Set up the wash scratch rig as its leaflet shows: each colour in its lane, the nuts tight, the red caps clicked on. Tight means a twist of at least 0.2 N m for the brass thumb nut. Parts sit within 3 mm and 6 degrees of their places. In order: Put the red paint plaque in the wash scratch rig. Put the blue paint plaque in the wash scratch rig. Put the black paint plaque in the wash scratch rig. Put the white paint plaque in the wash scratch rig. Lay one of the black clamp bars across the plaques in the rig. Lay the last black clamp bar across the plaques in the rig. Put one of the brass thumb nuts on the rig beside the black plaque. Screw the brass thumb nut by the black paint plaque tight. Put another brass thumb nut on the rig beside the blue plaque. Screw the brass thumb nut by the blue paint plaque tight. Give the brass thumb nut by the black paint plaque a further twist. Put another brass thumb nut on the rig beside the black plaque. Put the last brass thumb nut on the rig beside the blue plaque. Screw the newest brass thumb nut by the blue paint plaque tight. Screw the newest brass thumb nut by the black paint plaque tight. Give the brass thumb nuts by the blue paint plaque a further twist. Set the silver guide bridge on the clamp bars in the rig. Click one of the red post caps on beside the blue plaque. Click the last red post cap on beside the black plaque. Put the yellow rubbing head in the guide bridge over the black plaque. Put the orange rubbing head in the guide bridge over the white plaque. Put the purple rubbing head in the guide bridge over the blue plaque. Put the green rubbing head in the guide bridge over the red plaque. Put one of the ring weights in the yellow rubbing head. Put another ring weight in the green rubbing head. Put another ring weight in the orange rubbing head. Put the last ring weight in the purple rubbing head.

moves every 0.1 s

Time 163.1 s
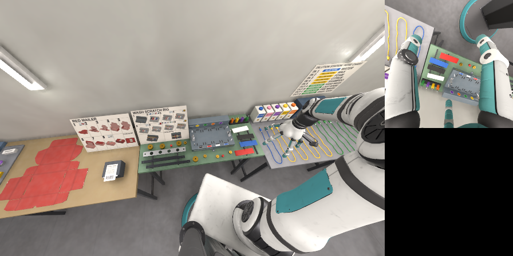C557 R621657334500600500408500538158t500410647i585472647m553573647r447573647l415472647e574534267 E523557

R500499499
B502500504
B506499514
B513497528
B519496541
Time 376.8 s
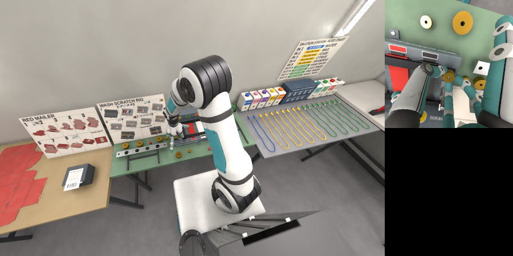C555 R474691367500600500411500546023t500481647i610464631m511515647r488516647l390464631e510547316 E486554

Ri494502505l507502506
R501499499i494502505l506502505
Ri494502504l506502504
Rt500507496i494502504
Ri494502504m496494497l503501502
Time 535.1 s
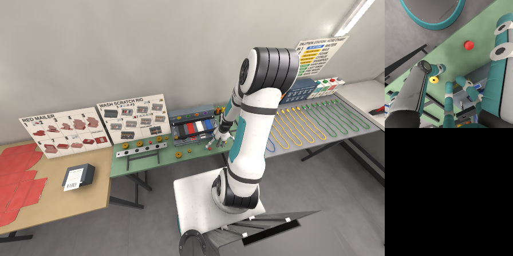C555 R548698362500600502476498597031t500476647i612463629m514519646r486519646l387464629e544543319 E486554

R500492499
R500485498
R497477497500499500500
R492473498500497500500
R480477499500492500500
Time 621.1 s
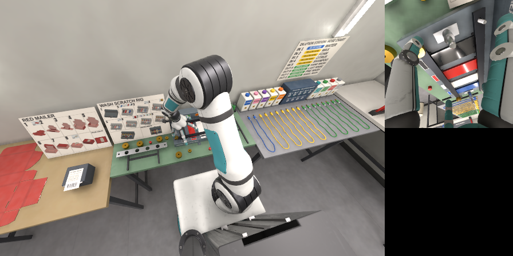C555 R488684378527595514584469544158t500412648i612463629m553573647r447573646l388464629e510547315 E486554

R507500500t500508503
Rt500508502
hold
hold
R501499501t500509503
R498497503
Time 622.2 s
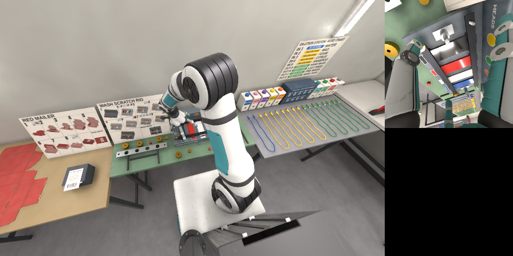C555 R486676379527595514583470547158t500413648i612463629m553573647r447573646l388464629e511544312 E486554

Rt500495498
hold
hold
R500498496498497503500t500502500m499498500r502498501
R498498492497494505500t500505500m497495500r504495501
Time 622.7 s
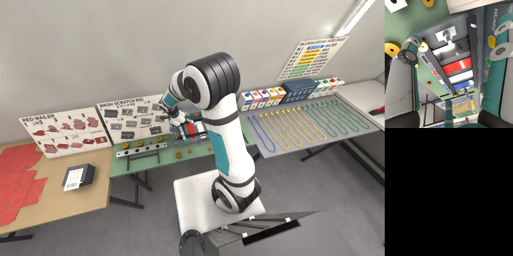C555 R485676378524596513582473550158t500411647i612463629m553572647r448572646l388464629e512544311 E486554

R496499490496493506500t500508500m495493500r506492501
R494500489496493506500t500510500m494492500r507491500
R495500489496493505500t500510499m494492499r506492499
R495500488496493505500t500508499m493492499r506492499
R495500488495494506500t500506500m493492500r506492500
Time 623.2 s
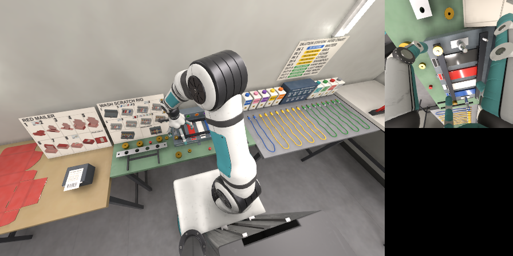C555 R481676372513599508577485562131t500425646i612463629m543559646r457559646l388464629e515542309 E486554

R495500488495493506500t500506500m493491500r506491500
R495500490496493506500t500506500m494491500r507491500
R495500491496493506500t500507500m493490500r507490500
R495500492496493505500t500508500m493490500r507491500
R495502493496494505500t500508500m493490500r507490500
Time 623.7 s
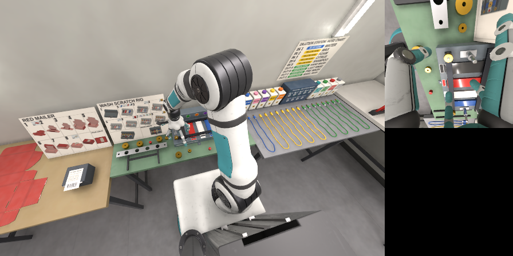C555 R477677367502600501569498573102t500436647i612463629m533546647r467545647l388464629e516541308 E486554

R493505496t500508500m493490500r507490500
R492508498499499501500t500508500m493490500r507490500
R492508500t500508500m493490500r507490500
R495505501t500509500m493490500r507490500
R499502500500500501500t500510500m493490500r507490500
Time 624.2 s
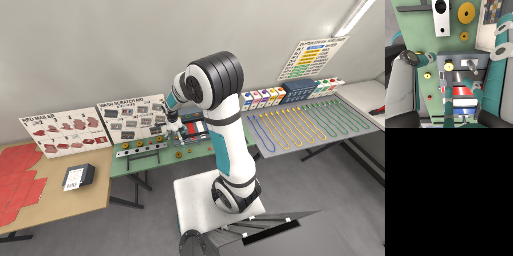C555 R474681367501600499567500574071t500448647i612463629m523532647r477531647l388464629e514543311 E486554

Rt500511500m493490500r507490500
Rt500512500m493490500r507490500
Rt500512500m494491500r503496500
Rt500512500m497496500r504495500
Rt500511500m497497500
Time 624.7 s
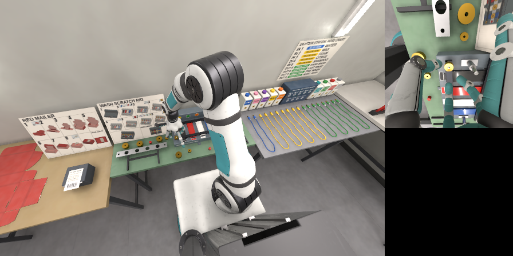C555 R474681367500600499567500574043t500464647i612463629m515520647r484522647l388464629e514543311 E486554

Rt500511500
Rt500502499m498497499r502498499
Rt500504498i497501503m497495498r504495498l502500502
Rt500502500i501500500m500500499r500499500l499500500
R501500499t500501500m500499500r500499500
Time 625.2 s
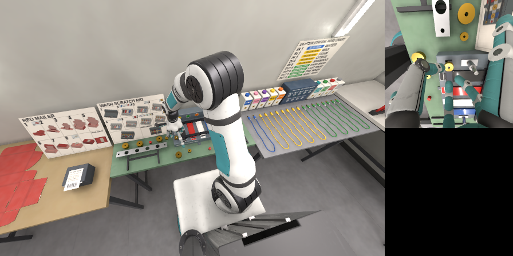C555 R474681367500600499567500574030t500474646i612464630m513517646r487517646l387464629e514543311 E486554

R501502499t500504499i498501502m498498499r502497499l502501502
R501504500t500508496i495502505m496494497r505494496l506502505
R501506500t500509496i493502506m495494496r505493496
R502508499t500497502i503499497m502504501r497504501l498499498
R502509499t500495504m505506503r495507503
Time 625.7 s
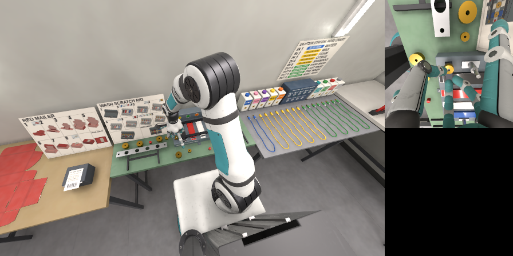C555 R474684367500600499567500574022t500479644i608465633m510515644r490514644l390465632e512544312 E486554

R501509499t500495503m505506503r495507503
R501508500i503499497m502503502
R501507499t500501500
R501505499
R501503498
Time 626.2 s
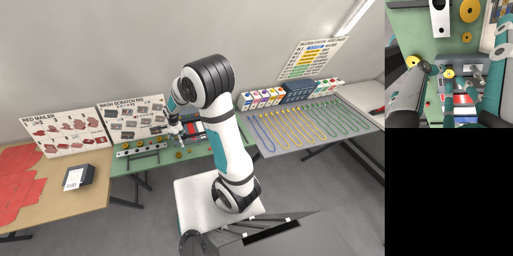C555 R474688367500600499567500574031t500477646i613464629m514519647r486519646l388464629e511546315 E486554

R501502498
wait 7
R501499500
R501500500
R502502500
R502504500
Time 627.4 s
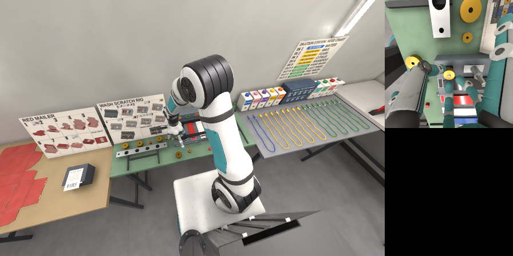C555 R474690367500600499567500574031t500477646i613464629m514519647r486519646l388464629e510547315 E486554

R501504500
R501504500
R501503500
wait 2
Rt500501500m499498500r501500501
Rt500504501m497495500r502497501
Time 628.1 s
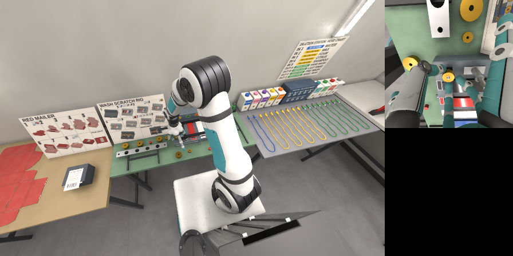C555 R474692367500600499567500574031t500477646i613464629m514519647r486519646l388464629e509548317 E486554

hold
Rt500501500m497495500r503496500
Rt500499499m496495500r503496500
Rm499499499r503496500
Rt500508497i499500501m497495497r503497498
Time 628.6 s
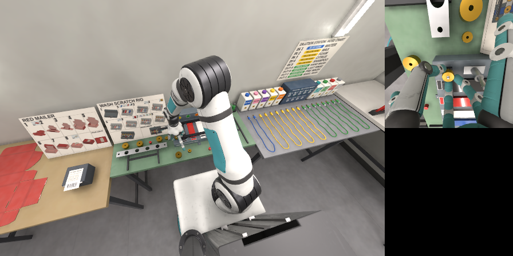C555 R474691367500600499567500574024t500477647i613464629m511514648r488515647l388464629e509548317 E486554

R500501499500500500500t500519491i495501504m492489491r508491493l505501504
Rt500527484i494502505m487482486r512484487l506502505
R501500499t500527483i494502505m486480485r514482486l506502505
Ri494502505l506502505
Rt500525484i494502505l506502505
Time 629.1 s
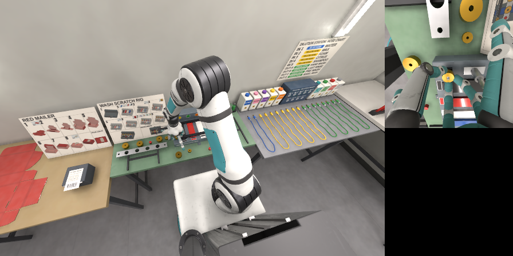C555 R474692367500600500567500574020t500481646i606465635m510514646r489514646l394465635e509548317 E486554

Ri494502504m486481486l506502504
Ri494502504l506502504
Ri494502504l506502504
Ri493502504l507502504
Ri493502504l507502504
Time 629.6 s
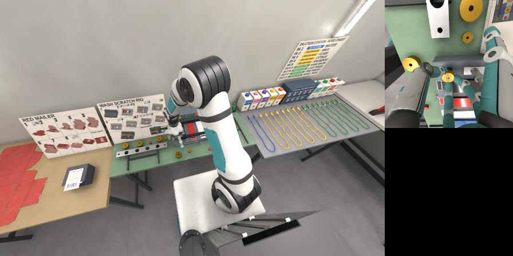C555 R474692367500600500568500574020t500481646i597468641m510514646r489514646l403468641e509548317 E486554

R502500499500501500500i493502504l507502504
R502499499500504500500i494502503l506502503
R502499499500507500500
R502498499500509500500
R502498499500509500500m484482485
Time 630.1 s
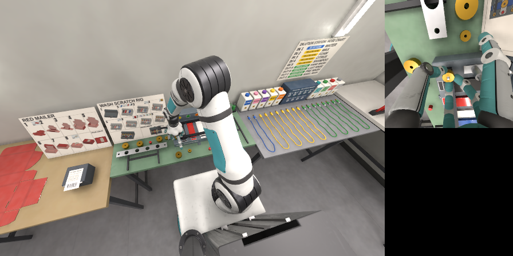C555 R474692367501600499574500567020t500481646i589471645m512513646r490515646l411471645e509548317 E486554

R502499499500509500500
R502499499500510500500
R502498499500510500500
R501498499501509500500m481483485r509481487
R501498499501509500500
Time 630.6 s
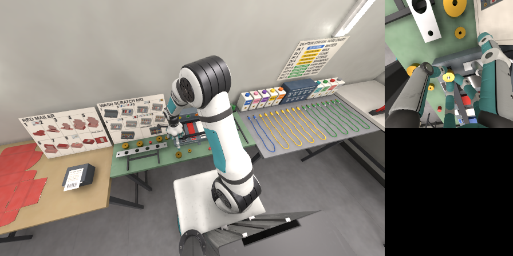C555 R474692367500600499584500555020t500481646i589471645m512512647r493515645l411471645e510548316 E486554

R502498499500509500500
R502499500500510500500
R502499500500510500500r506479487
R502499500500507500500
R502499500500505500500t501525484m480484484
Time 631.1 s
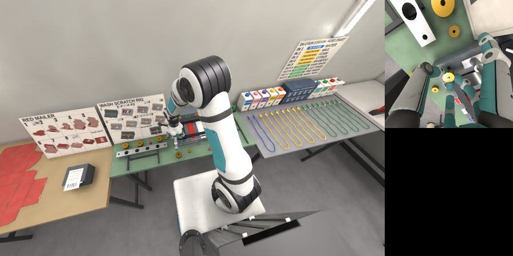C555 R474692367500600500592500540019t500481646i589471645m512512646r493515645l411471645e510548317 E486554

R501499499500504500500
R501499499500499500500
R501499499500498500500t501525484r505478487
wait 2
Rt501525484m480485485
Rt501525485r505478487
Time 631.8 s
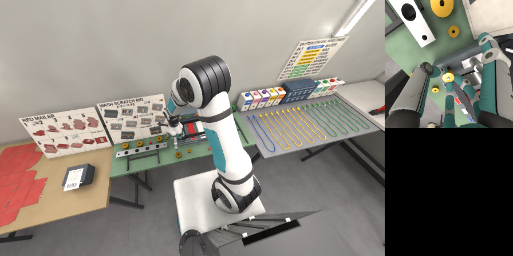C555 R474692367500600500592500539019t500481646i589471645m512512646r492515645l411471645e509548316 E486554

R501499499500503500500t501525485
R501499500500506500500t502525484
R501499500500508500500t502525484r505477486
R501499499500508500500t502525484m479485484
R502499499500508500500t502525484r504476486
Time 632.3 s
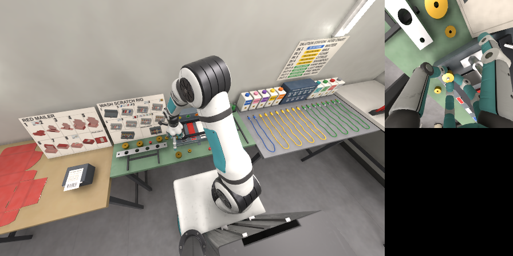C555 R474692367500600500595500531020t500481646i589471645m512512646r492516646l411471645e509548317 E486554

R502499499500507500500t502524484m479486484
R502499498500505500500t502525484m479487485
Rt502525484m483487487r507476485
Rt502525484m485487488
Rt502524484r506475485
R501499499500500500500t502524484
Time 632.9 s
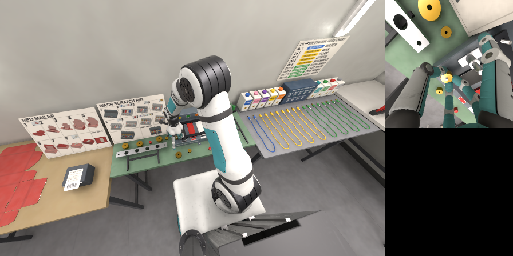C555 R474692367500600500597500524018t500481646i589471645m508512645r490515646l411471645e510548316 E486554

Rt502524484
Rt502524484m485488488
Rt502524484r507475484
R501499499t502524485m486488489
Rt502524485r507474484
Rt502524485m487488489
Rt501524484
Rt501524484
R501499497t501513493m494494495r506487493
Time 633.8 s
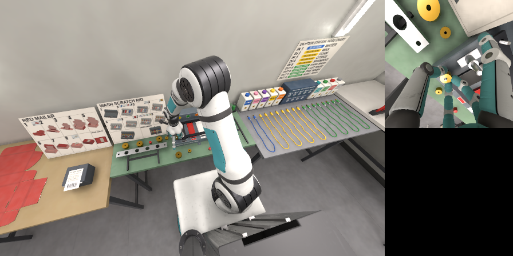C555 R474692368500600500597500524018t500482646i589471645m506511645r488515646l411471645e509548317 E486554

R502499495t500500501m499500500r500499500
R502499494t500499500m500501500r499500500
Rr498500500
Rt500500499m499500499r498500500
R501500498499500500500t500500499
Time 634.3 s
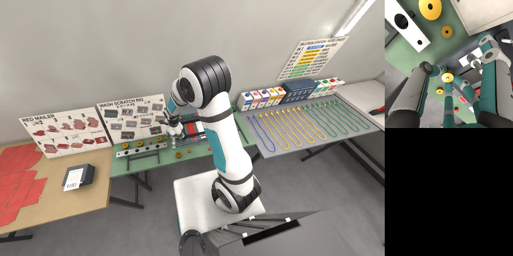C555 R474692367500600500597500524024t500479647i589471645m510514646r488517646l411471645e510548316 E486554

Rm498500498r499501500
Rm497499498r498501500
R501499499500500500500t500501499
R501499499m496499498
Rm496498498
R501499499m496498498r499500500
Rm496497498
Rm495497498
Rm495497497
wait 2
R501499499m495496497
Rr501500500
Rt500501499
hold
Rm495495497
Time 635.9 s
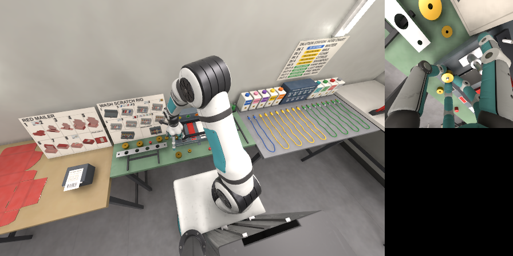C555 R474692367500600499597500524024t500478645i589471645m509515645r486517646l411471645e509548317 E486554

Rt500499500m496497497r499503500
hold
R500499498t500499500m496498497
Rt500499500r499500500
R501499497
Rt500500501m496497497
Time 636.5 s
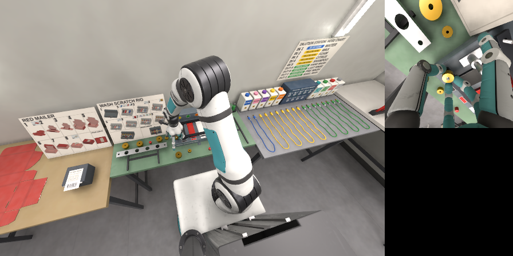C555 R473692367500600500597500524028t500477646i589471645m509516645r486519646l411471645e509548316 E486554

hold
Rt500501500
hold
Rt500503500i524492484m502501501r501500501l476492484
Rt500504501m503501502r502498501
Rr502498501l480494486
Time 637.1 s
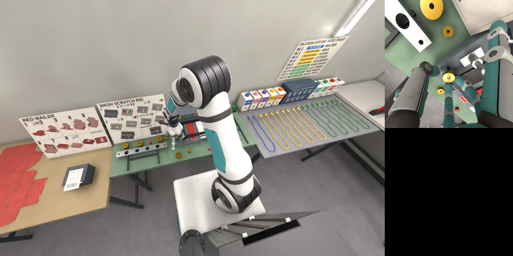C555 R473692367500600499597500524027t500480647i609464633m512517646r487518646l391464633e509548316 E486554

Rt500499500m501501501r503497500
R501499500t500499499r503496500
Rr503496500
Rt500506498m498497498r502497498
Rt500518491i498501502m491487492r509488492l502501502
Rt500528482i495502505m485479485r514481484l505502505
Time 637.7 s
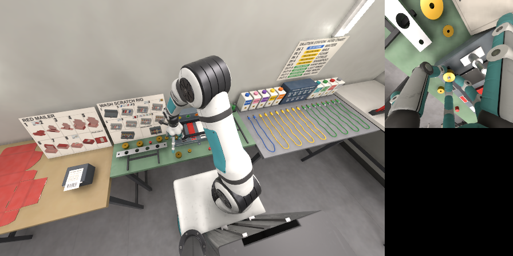C555 R473692367500600499597500524022t500481646i613463629m511516646r489515646l387464630e509548317 E486554

Rt500522486i493503506m488484489r512484488l507502506
Rt500524484i493502506m487482487r514482486l507502506
R501499500500502500500t500528480i494502505m484479483r516479482l506502505
R501499500500505500500t500529479i494502505m484478483r517478482l506502505
R502498500501507500500m483478482
